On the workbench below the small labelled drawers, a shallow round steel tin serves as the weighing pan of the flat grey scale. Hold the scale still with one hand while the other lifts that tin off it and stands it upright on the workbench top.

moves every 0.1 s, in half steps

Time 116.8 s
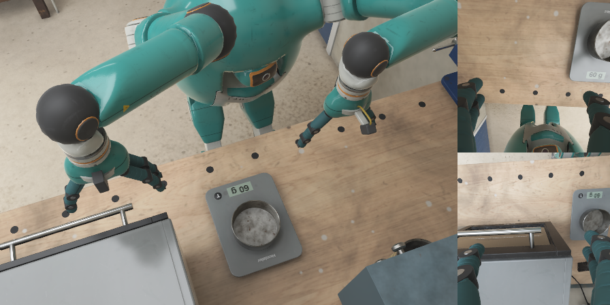C561 R455665319500600500595500532126t500425646i512574647m488574647e495633377 L558692365500600499405500467126t500575645i512426647m488426647e616647411

Rt500501500i500499500m500499500
R506500509498498499500t500509500i500491500m500491500 L493502496
R515500524496494495500t500512500i500488500m500488500 L484506487
R530504549493490493500t500511499i500489499m500489499 L471512474
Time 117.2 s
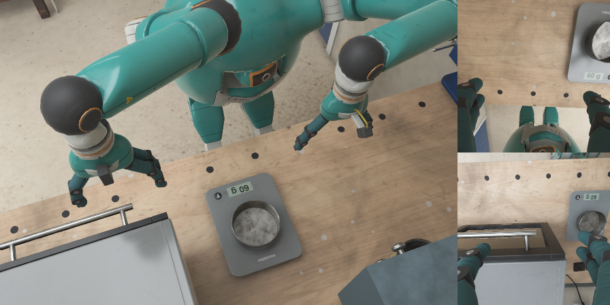C561 R458665323502600498594499535111t500435646i512563647m488563647e497633380 L555692363500600500405499467126t500575645i512426647m488426647e614648409

R548510572489484491500t500508499i500490499m500490499 L458516463
R563518579489482488500t500506500i500489500m500489500e574514573 L449520454
R568530575489482488500t500506500i500488500m500488500e579536559 L445522452
R568544564489482488500t500506500i500488500m500488500e573548553 L445524449
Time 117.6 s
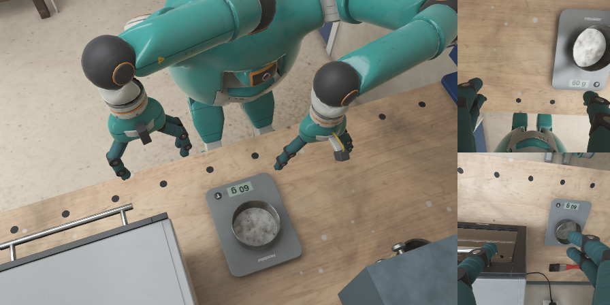C561 R471670339512599489588495547089t500444646i512550647m488550647e512636395 L544697353500600500405500467126t500575645i512426647m488426647e604649400

R570556553488482485500t500507500i500489500m500489500 L446524451
R569566540490482486500t500508500i500495500m500495500 L447526453
R567574529489482488500t500509500i500496500m500496500 L446524455
R564584516489482488500t500509500 L447528453
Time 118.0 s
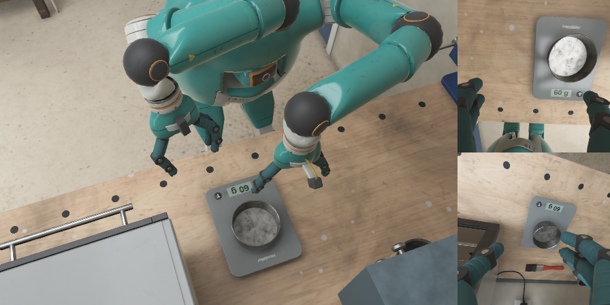C561 R487686347524596482580491560072t500453646i512542647m488542647e525646406 L532702343500600500405500467126t500575645i512426647m488426647e590653392

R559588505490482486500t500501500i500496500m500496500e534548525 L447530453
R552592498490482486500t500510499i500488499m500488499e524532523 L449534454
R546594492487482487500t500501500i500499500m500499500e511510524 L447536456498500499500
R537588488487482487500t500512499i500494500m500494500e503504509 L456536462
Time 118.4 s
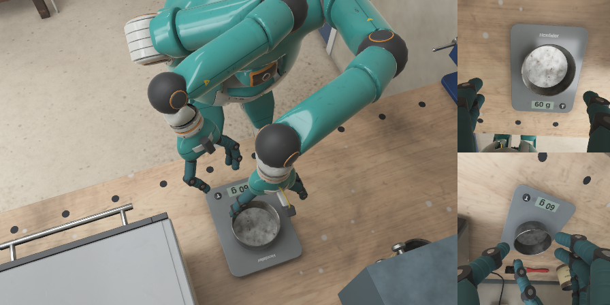C561 R498706346536591478570490571059t500459645i512536646m488536646e530653412 L521710333500600500405500467126t500575645i512426647m488426647e575658386

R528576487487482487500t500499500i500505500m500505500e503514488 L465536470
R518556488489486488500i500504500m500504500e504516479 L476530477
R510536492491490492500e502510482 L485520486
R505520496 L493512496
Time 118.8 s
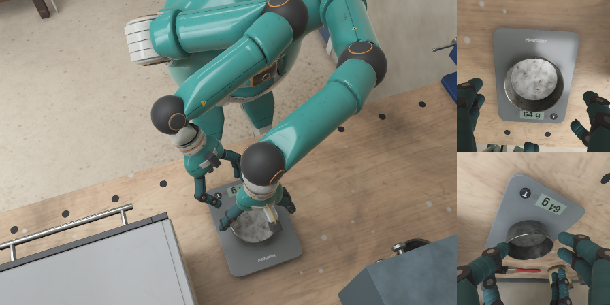C561 R502717344544586476562490578063t500459645i512539646m488539646e531656409 L517716328500600500406500467126t500575645i512426647m488426647e567663384

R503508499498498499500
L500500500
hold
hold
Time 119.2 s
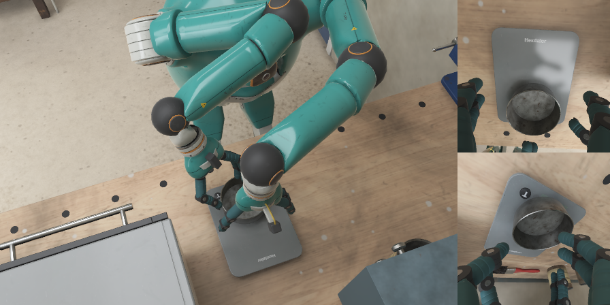C561 R502717344545586475561490578064t500459645i512540646m488540646e531657408 L516716328500600500405500467126t500575645i512426647m488426647e567664384

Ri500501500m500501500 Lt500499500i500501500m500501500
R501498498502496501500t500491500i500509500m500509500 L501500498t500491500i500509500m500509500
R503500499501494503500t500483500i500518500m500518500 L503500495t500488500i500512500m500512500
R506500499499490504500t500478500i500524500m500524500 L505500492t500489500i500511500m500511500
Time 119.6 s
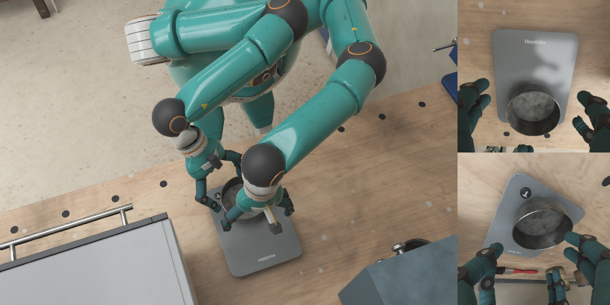C561 R503717344544587477559491580087t500447646i512552647m488552647e531657408 L517716328500600500406500467112t500565646i512436647m488436647e567664384

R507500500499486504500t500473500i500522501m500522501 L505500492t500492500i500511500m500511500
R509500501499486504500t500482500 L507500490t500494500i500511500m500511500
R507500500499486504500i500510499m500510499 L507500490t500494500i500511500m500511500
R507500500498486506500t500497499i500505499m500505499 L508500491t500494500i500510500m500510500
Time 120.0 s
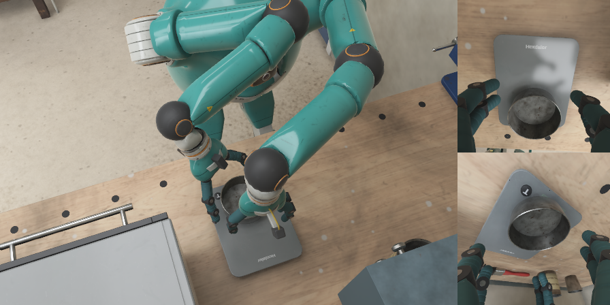C561 R504717344543588481550493586126t500426646i512572647m488572647e531657408 L518716326500600500405500467091t500557646i512449647m488449647e566664384

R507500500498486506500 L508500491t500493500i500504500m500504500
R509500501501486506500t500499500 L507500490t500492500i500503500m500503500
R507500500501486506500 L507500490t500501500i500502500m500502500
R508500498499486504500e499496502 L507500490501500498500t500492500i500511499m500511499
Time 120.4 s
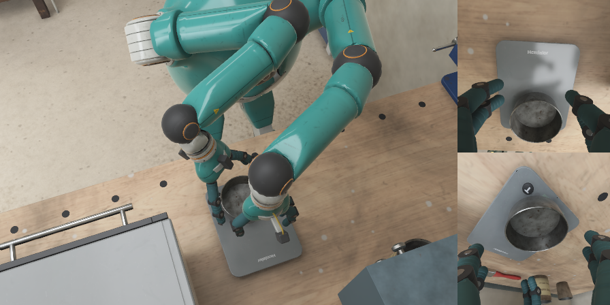C561 R506717344541590486541496591126t500424645i512574647m488574647e531658408 L520716323500600500405500467081t500552646i512454647m488454647e565665383

R510500499499486504500 L507500490t500497500i500501500m500501500
R507498500499486504500 L504500491t500494500i500503500m500503500
R507498500498486506500e498496503 L507500490t500500499i500496500m500496500
R507500500498486506500 L507500490i500497500m500497500
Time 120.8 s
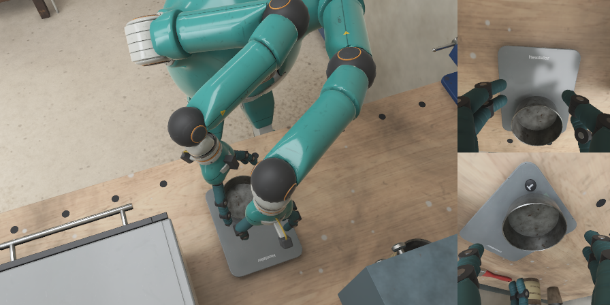C561 R508717344539592489531498595126t500424646i512574647m488574647e531657409 L521716321501600500406501467073t500546646i512456647m488456647e562666383

R509500501499486504500 L505500492
R509500501501486506500 L507500490
R507500500501486506500e499496502 L507500490
R507500500499486504500 L507500490
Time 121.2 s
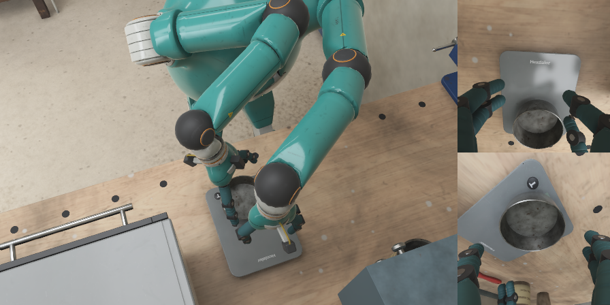C561 R509717344536593494521499598126t500424646i512574647m488574647e531657409 L523716319501600500406501467076t500547645i512454647m488454647e560667383

R507502500499488504500e498494503 L507502490
R507508500499490504500 L507512490
R504516501499492502500 L507526490
R503530499499496502500e501504496 L505546492
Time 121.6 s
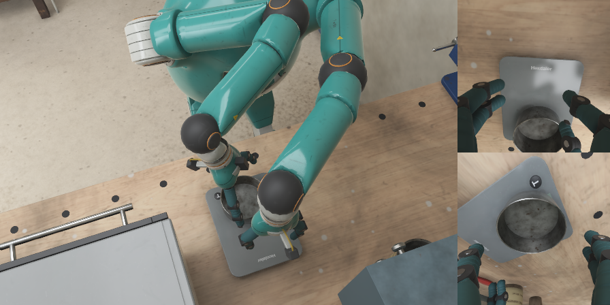C561 R511720344534594495514500599126t500424646i512574647m488574647e531657410 L524720317501600500406501467076t500547645i512454647m488454647e559670382

R500538500e501502496 L503558495
R500536500e500506493 L501556498
R499532502e502510494 L500546500
R500520500e501506496 L500530500
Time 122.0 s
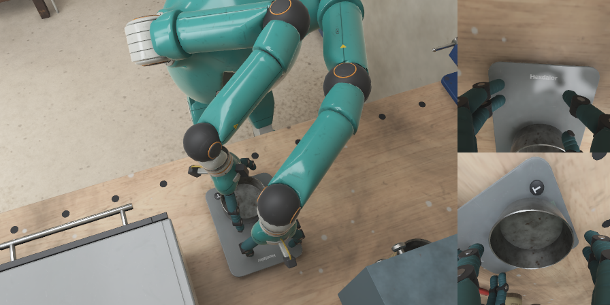C561 R511727344534594496514500599126t500424646i512574647m488574647e532658408 L524731317501600500406501467076t500547645i512454647m488454647e562675381

R500510500 L500516500
R500504500 L500510500
hold
L500500500
R500500500
L500500500
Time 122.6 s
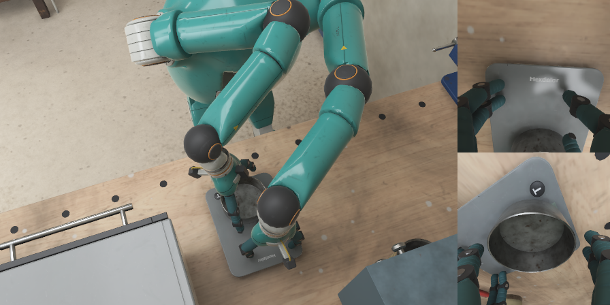C561 R511728344534594495514500599126t500424646i512574647m488574647e532659408 L524733317501600500406501467076t500547645i512454647m488454647e563676381

L500504500
L500510500
L500512500
L500508500
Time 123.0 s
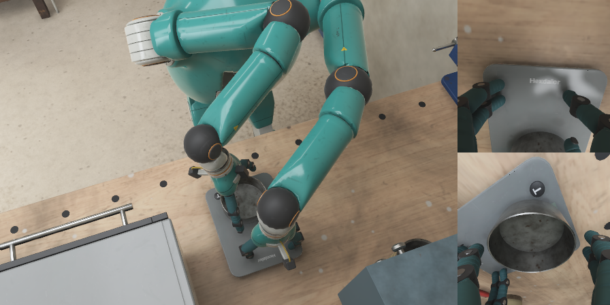C561 R511728344534594495514500599126t500424646i512574647m488574647e532659408 L524734317501600500406501467076t500547645i512454647m488454647e563677381

L500504500
hold
hold
R500502500t500509500i500491500m500491500 L500506500
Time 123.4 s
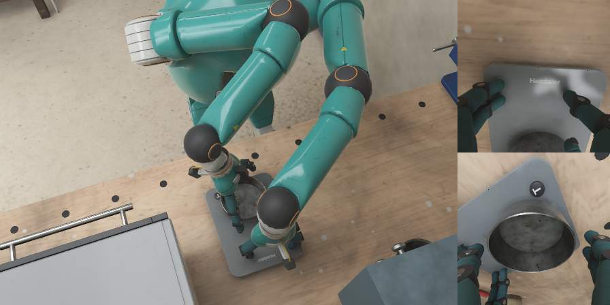C561 R511728344534594495514500599126t500425646i512573647m488573647e532659408 L525734317501600500406501467076t500547645i512454647m488454647e563677381

Rt500513500i500488500m500488500 Lt500500501
R500502500i500489500m500489500 Li500499500m500499500
R500504500t500508499i500489499m500489499
Rt500507500i500490500m500490500
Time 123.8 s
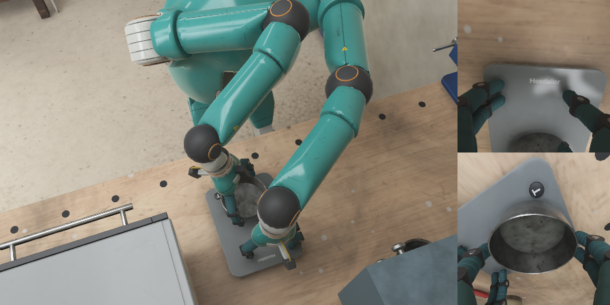C561 R511729344534594495514500599102t500438646i512557647m488558647e532659408 L525734317500600500406500467076t500547646i512454647m488454647e563677381

R499502497t500506500i500495500m500495500
R499502497t500497501i500499501m500499501
R501504498t500502502i500496501m500496501
R500504500t500507502i500493501m500492501
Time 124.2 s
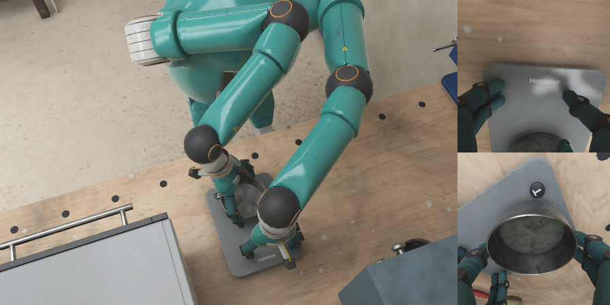C561 R511729344534594495514500599102t500437646i512556647m488556647e532659408 L524734317500600500406500467076t500547646i512454647m488454647e563677381

R500504500t500509502
R500502500t500512501i500491500m500491500
R500498500i500490500m500491500 Lt500500499
R498490499
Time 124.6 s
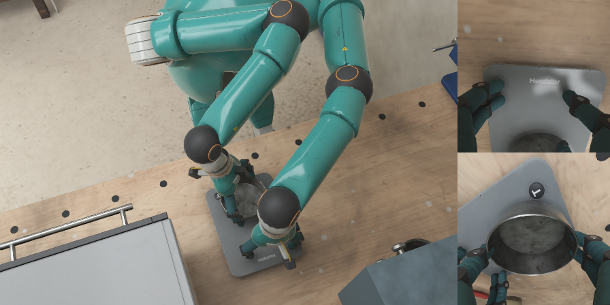C561 R510729344534594495514500599099t500439646i512555647m488556647e532660408 L524734317500600500406500467076t500547645i512454647m488454647e563677381

R497478498t500510501m500490501 Lm500499500
R482464498
R461458498e489486481
R433472497e483486460
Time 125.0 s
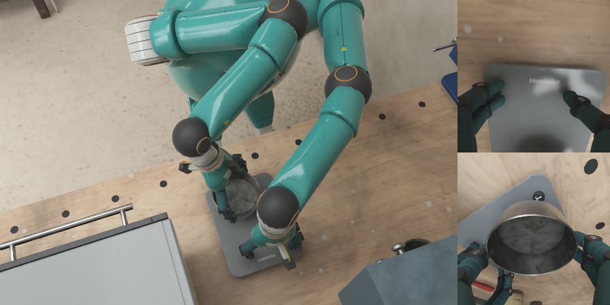C561 R504721344534594495514500599099t500439646i512555647m488555647e530657407 L524734317501600500406501467076t500547645i512454647m488454646e563677381

R413490498e473482442 Lt500500501
R404498497e470492428 L500508500
R404500497e464496424
R404502497e454484427
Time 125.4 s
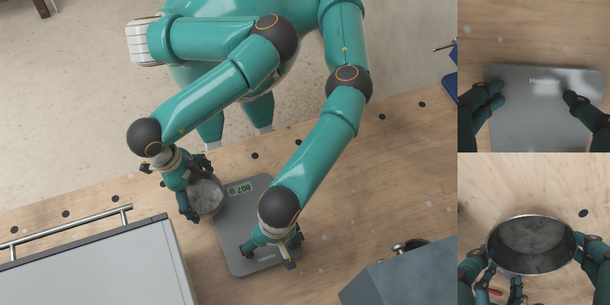C561 R483721343534594495514500599099t500439646i512555647m488555647e524654392 L525734317500600500406500467076t500547646i512454647m488454646e563677381

R405504495e445476431 L500508500
R411516497500500500500
R423532497 L500506500
R449544498
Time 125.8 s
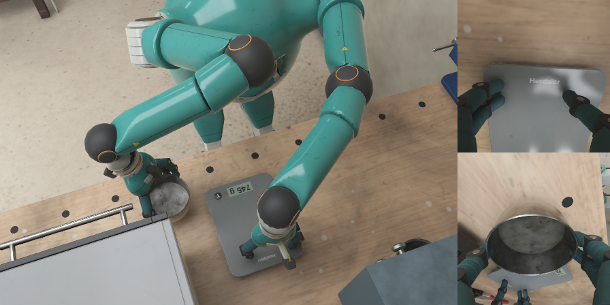C561 R465726343534594495514500599099t500439646i512555646m488555647e512651376 L524734317500600500406500467076t500547646i512454647m488454646e563677381

R477548499 L500508500i500499500
R494538498 Lm500499500
R500524500
R500516500 L500506500
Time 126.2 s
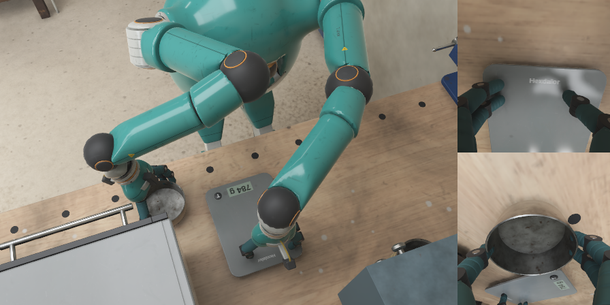C561 R464733343534594496514500599099t500439646i512555646m488555647e510655371 L524734317500600500406500467076t500547646i512454647m488454646e563677381

R501512498
L500508500
hold
hold
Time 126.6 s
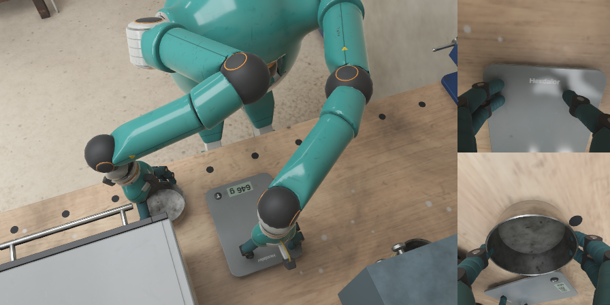C561 R464734343534594496514500599099t500439646i512555646m488555647e510656371 L524734317500600500406500467076t500547646i512454647m488454646e563677381

Rt500505501i500495501m500495501 L500506500
Rt500501500i500500501m500500501 L500504500
Rt500499500i500502500m500501500 L500502500
R500502500t500497500i500502500m500502500 L500500500
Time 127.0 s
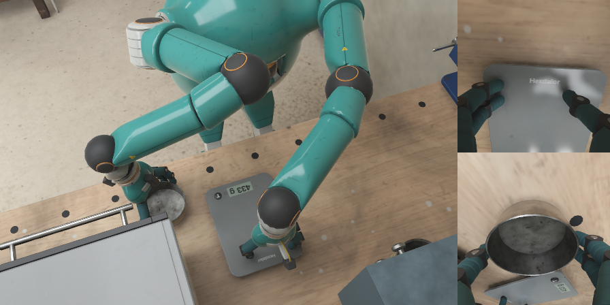C561 R464734343534594496514500599103t500437645i512557647m488557647e510656371 L525734317500600500406500467077t500547646i512454647m488453647e563677381

Rt500496500i500503500m500503500 L500496500t500500499i500501500m500501500
R500500500t500493500i500509500m500509500 L500488500
R500492500t500492501i500512501m500512501 L499476502
R500480500i500511500m500511500 L501466503
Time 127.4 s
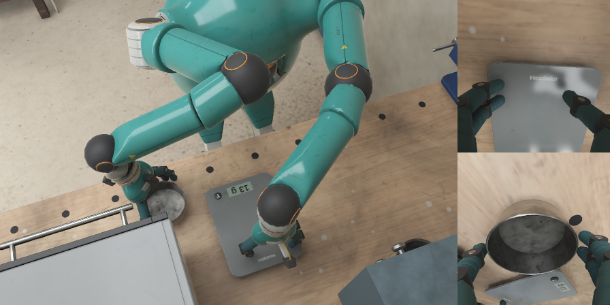C561 R464733343534594496514500599123t500428646i512568647m488568647e510656371 L524730317501600500406501467076t500547645i512454647m488454646e563675381

R500462500t500495500i500508500m500508500 L504454505t500500501
R499444502m500504499e497466522 L505444508
R499430504e496458528 L506440513
R498424506e496458531 L509440520
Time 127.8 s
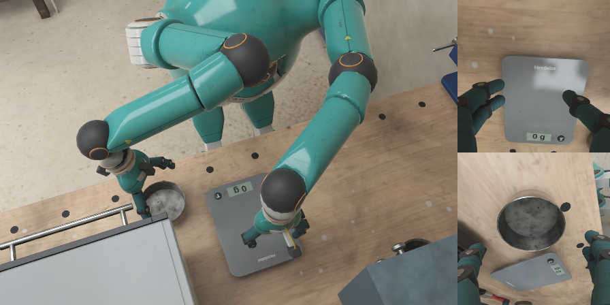C561 R463720343534594495514500599126t500425646i512574647m488574647e510649376 L526718319501600500406501467076t500547646i512454647m488454647e564669382

R496422509 L512446525
R497428512 L514454526
R497448512 L510466521
R496470509 L506480513
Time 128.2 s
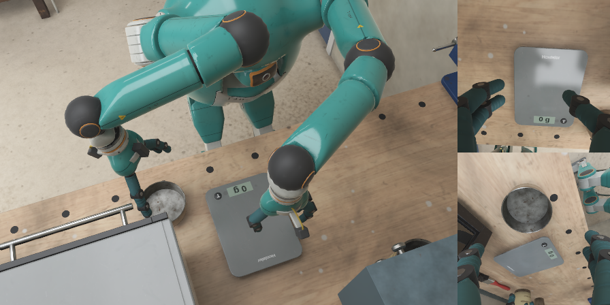C561 R463707346534594495514500599126t500425646i512574647m488574646e509642382 L528709324501600500405501467076t500547646i512454647m488454647e570662384

R497486505 L503494507
L502498501
hold
hold
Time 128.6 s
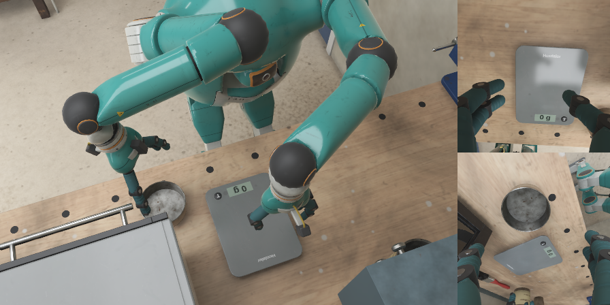C561 R462705346534594495514500599126t500425646i512574647m488574646e509641382 L528709325501600500406501467076t500547646i512454647m488454647e571661385

hold
L500502500
hold
hold
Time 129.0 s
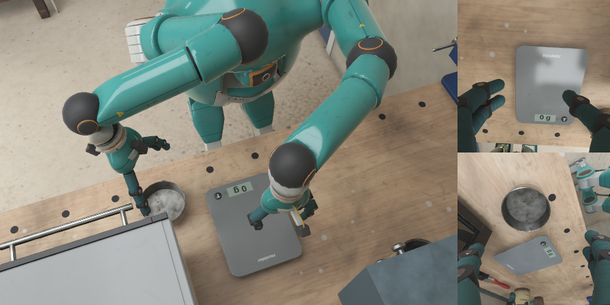C561 R462705346534594495514500599126t500425646i512574647m488574646e509641382 L528709325501600500406501467076t500547646i512454647m488454647e571662385

hold
hold
hold
hold
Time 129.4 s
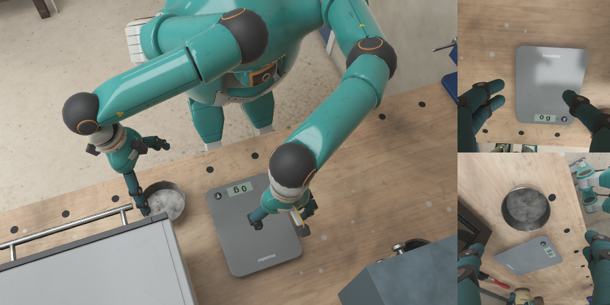C561 R462705346534594495514500599126t500425646i512574647m488574646e509641382 L528709325501600500406501467076t500547646i512454647m488454647e571662385

done
